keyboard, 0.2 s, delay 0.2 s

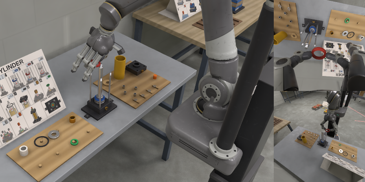R -100 815 1211, -24 96 15, -55 0 -84, 40, tips 0 -34 158, 30 95 176, 0 29 160, -30 95 176. Base. Camera 1101, 6 62 79, 100 -10 0

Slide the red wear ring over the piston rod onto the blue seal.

> d6 f28 w10 i2 e1 j2 x15
